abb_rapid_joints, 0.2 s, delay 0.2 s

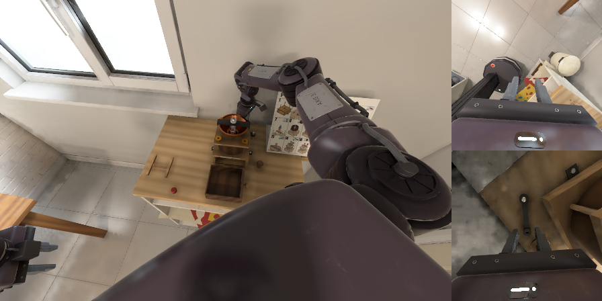R joints 82 37 -122 38 -60 24 77, 581 -459 71, 0 0 -100, -37 93 0, 34. L joints 119 79 -125 124 -81 0 33, 365 339 212, 1 0 -100, 98 -17 1, 35. Torso joints 865. Base. Head -33 56. Camera 116 -38 714, 47 -30 -83, -54 -84 0
T_ROB_R: MoveAbsJ [82.3,37.4,-122.4,38.2,-60.0,24.0,77.3], vmax, fine, tool0;
T_ROB_R: g_MoveTo 34.4;
T_ROB_L: MoveAbsJ [118.7,79.5,-125.3,124.1,-81.0,-0.2,33.1], vmax, fine, tool0;
T_ROB_L: g_MoveTo 34.6;
Set_torso [865.2];
Set_base [0.0,0.0,0.0];
Set_head [-32.7,56.0];

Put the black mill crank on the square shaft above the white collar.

T_ROB_R: MoveAbsJ [81.1,36.8,-122.2,37.1,-59.1,24.1,77.4], vmax, fine, tool0;
Set_base [0.0,0.1,0.0];
